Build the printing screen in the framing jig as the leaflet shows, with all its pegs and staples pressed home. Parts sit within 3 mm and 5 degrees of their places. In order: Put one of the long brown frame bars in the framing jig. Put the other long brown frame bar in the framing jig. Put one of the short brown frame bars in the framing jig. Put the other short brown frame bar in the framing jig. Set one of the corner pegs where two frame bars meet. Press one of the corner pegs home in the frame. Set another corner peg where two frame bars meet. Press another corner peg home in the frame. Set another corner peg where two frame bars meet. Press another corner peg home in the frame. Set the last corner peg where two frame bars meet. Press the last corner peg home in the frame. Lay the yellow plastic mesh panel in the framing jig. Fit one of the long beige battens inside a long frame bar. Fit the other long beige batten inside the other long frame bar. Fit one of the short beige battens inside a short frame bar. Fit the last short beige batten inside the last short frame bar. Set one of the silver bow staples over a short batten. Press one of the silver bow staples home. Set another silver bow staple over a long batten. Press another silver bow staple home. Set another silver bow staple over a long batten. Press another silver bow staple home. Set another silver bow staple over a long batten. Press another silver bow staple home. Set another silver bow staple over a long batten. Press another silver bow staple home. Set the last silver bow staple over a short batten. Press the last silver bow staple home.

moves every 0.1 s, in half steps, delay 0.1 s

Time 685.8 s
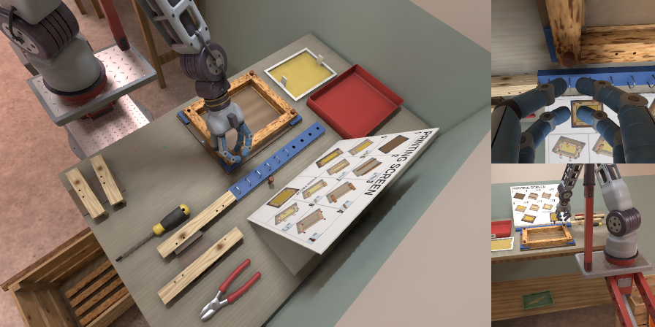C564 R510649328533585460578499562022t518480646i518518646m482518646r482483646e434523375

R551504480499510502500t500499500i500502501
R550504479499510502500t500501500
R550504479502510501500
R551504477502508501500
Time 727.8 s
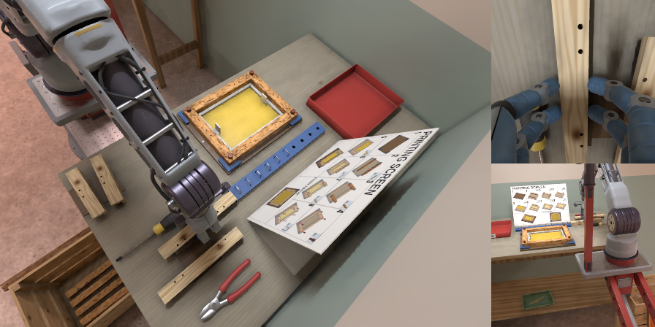C564 R484664284498600497566499425028t518479646i518523646m482524646r482480646e435541339

Rt500508498r500510497
hold
hold
Rt500513496i500480493m500479494r500517494
Rt500519491i500470487m500470488r500526488
Rt500520492m500470488r500527488
Ri500470487
Rt500519492m500471489
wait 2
R496500503
R496494503
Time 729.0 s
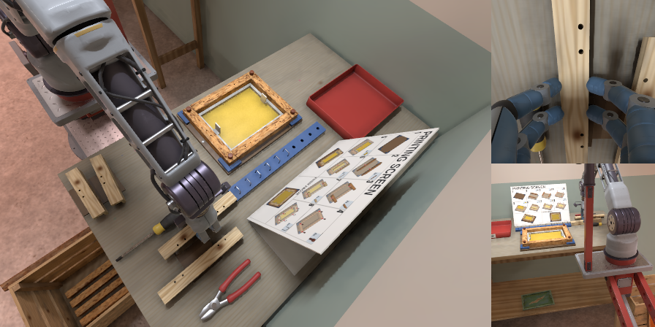C564 R484664285498600497566499425026t518481646i518522646m482523645r482481646e435541339

R497486501
R499482497
R499480497
R500484500
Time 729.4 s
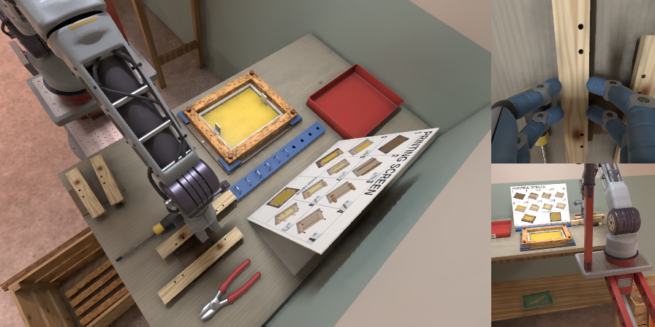C564 R483661284498600498566500425026t518481646i518522646m482523646r482481646e434539339

R500490500
hold
hold
hold
R503484508500502500500
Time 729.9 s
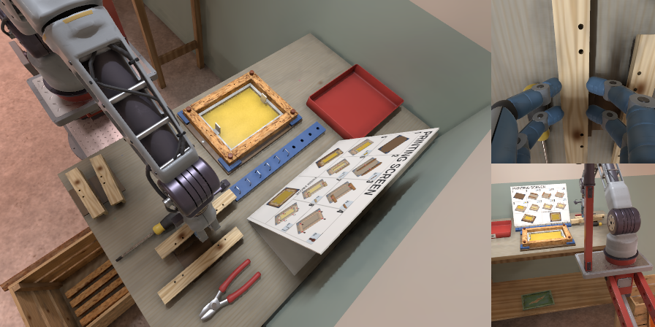C564 R483660284498600498566500425026t518481646i518522646m482523646r482481646e434539340

R505468516501502498500
R508452524504504497500
R514450530504504497500
R523460542
